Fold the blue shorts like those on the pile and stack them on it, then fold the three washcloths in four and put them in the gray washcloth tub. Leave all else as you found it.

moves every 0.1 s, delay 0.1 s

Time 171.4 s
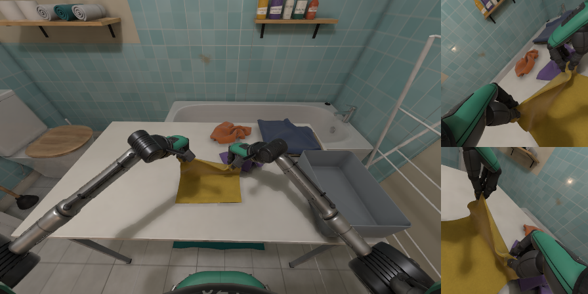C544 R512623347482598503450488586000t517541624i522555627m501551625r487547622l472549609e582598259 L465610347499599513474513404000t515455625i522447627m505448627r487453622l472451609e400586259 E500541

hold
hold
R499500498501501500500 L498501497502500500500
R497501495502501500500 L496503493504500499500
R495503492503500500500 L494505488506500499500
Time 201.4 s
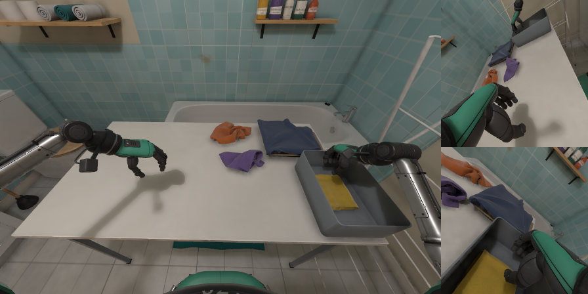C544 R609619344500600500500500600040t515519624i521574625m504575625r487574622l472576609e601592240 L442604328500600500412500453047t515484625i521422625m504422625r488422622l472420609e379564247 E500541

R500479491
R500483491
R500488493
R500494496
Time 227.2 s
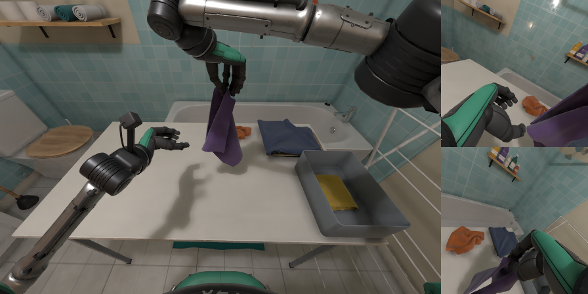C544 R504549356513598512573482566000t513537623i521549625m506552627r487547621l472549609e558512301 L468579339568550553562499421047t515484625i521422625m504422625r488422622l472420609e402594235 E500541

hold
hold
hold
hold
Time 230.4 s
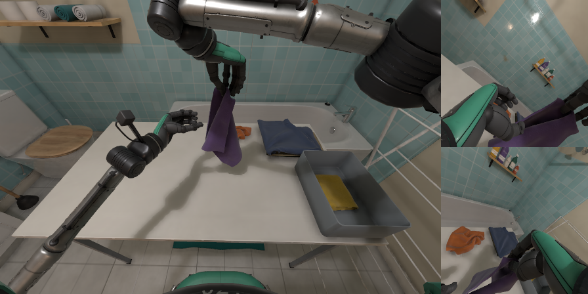C544 R504549356513598512573482566000t513537623i521549625m506553627r487547621l472549609e558512301 L480569351591510540540500408038t515480624i521426625m504426625r488426622l472424609e405596242 E500541

hold
L501499500
L502498501
L504498502
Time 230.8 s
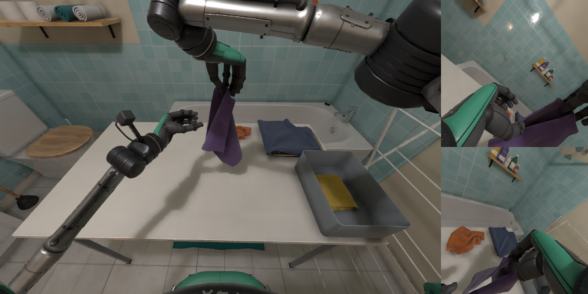C544 R504549356513598512573482566000t513537623i521549625m506553627r487547621l472549609e558512301 L480569351591510540541500409038t515480624i521426625m504426625r488426622l472424609e405596242 E500541

L507497503e504502507
L509496503e505502509
L509496504
L508497505
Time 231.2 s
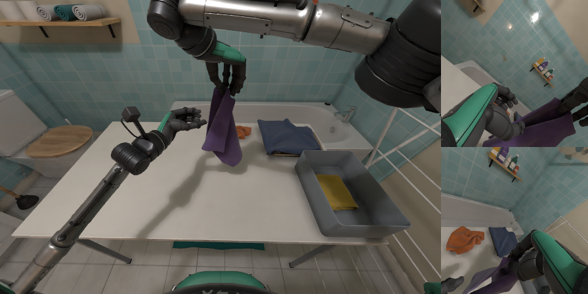C544 R504549356513598512573482566000t513537623i521549625m506553627r487547621l472549609e558512301 L483568352591510540541500409038t515480624i521426625m504426625r488426622l472424609e406596244 E500541

L508498505
L508499505
L508499505
L508500505
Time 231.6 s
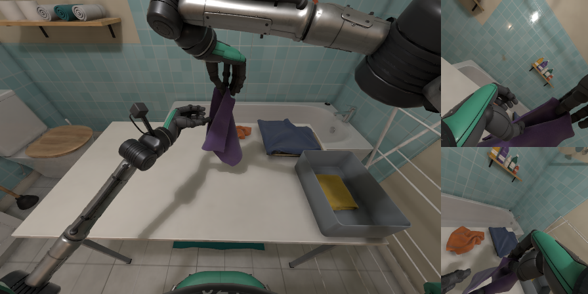C544 R504549356513598512573482566000t513537623i521549625m506553627r487547621l472549609e558512301 L487567355591510540541500409038t515480624i521426625m504426625r488426622l472424609e411598248 E500541

L508501506
L507501507
L506501505
L504501503
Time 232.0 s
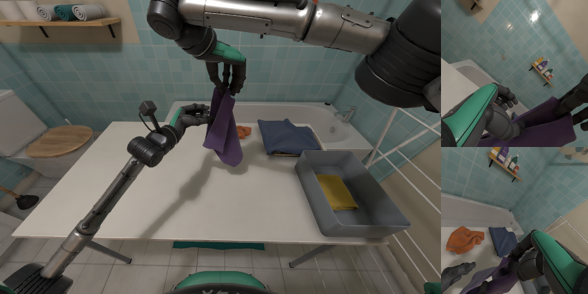C544 R504549356513598512573482566000t513537623i521549625m506553627r487547621l472549609e558512301 L490568358591510540541500409038t515480624i521426625m504426625r488426622l472424609e413598251 E500541

L502500502
hold
L500500500
hold
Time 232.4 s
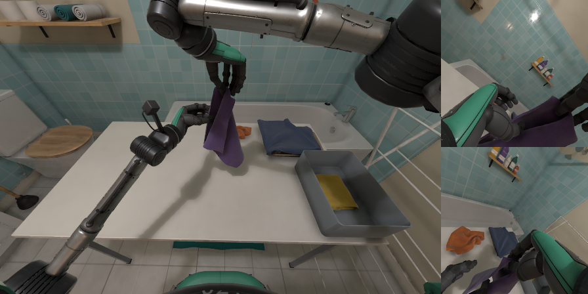C544 R504549356513598512573482566000t513537623i521549625m506553627r487547621l472549609e558512301 L491568358591510540541500409038t515480624i521426625m504426625r488426622l472424609e415599252 E500541

hold
hold
hold
hold
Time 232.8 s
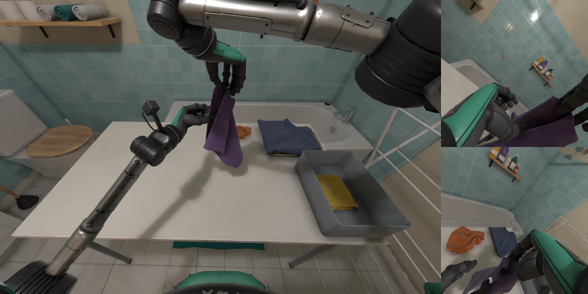C544 R504549356513598512573482566000t513537623i521549625m506553627r487547621l472549609e558512301 L491568358591510540541500409038t515480624i521426625m504426625r488426622l472424609e415599251 E500541

hold
hold
hold
hold
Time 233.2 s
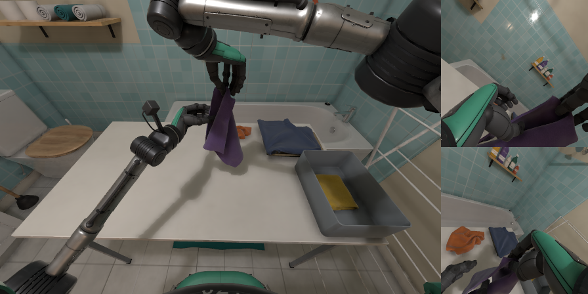C544 R504549356513598512573482566000t513537623i521549625m506553627r487547621l472549609e558512301 L491568358591510540541500409038t515480624i521426625m504426625r488426622l472424609e415599251 E500541

hold
hold
hold
hold
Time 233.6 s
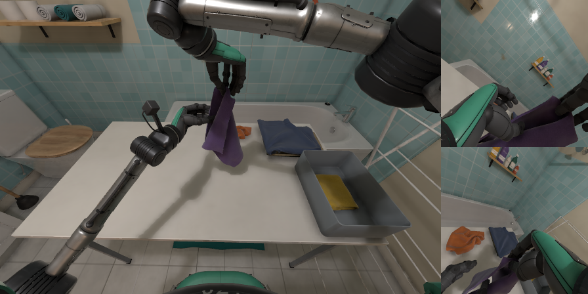C544 R504549356513598512573482566000t513537623i521549625m506553627r487547621l472549609e558512301 L491568358591510540541500409038t515480624i521426625m504426625r488426622l472424609e415599251 E500541

hold
hold
hold
hold
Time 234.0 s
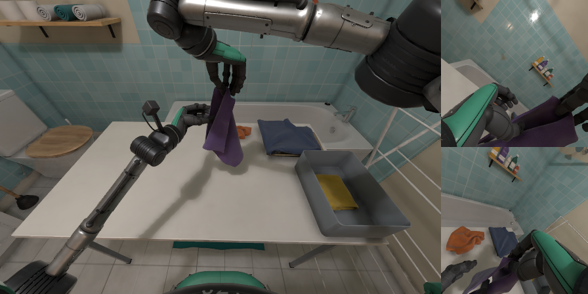C544 R504549356513598512573482566000t513537623i521549625m506553627r487547621l472549609e558512301 L491568358591510540541500409038t515480624i521426625m504426625r488426622l472424609e415599251 E500541

hold
hold
hold
hold
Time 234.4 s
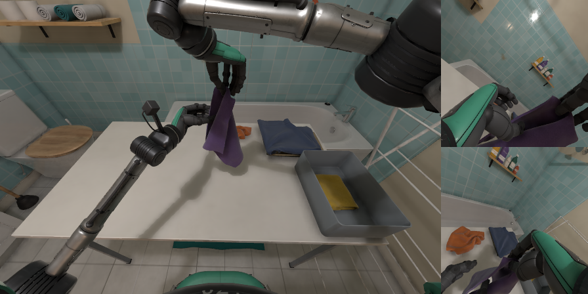C544 R504549356513598512573482566000t513537623i521549625m506553627r487547621l472549609e558512301 L491568358591510540541500409038t515480624i521426625m504426625r488426622l472424609e415599251 E500541

hold
hold
hold
hold
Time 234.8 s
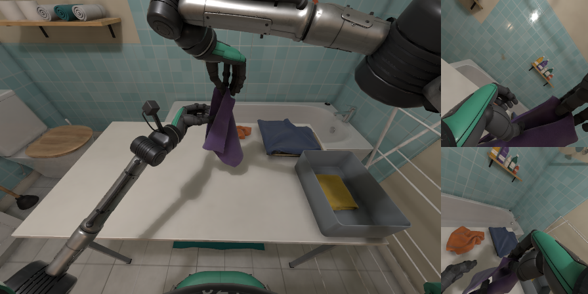C544 R504549356513598512573482566000t513537623i521549625m506553627r487547621l472549609e558512301 L491568358591510540541500409038t515480624i521426625m504426625r488426622l472424609e415599251 E500541

hold
hold
hold
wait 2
L500502500499500501500
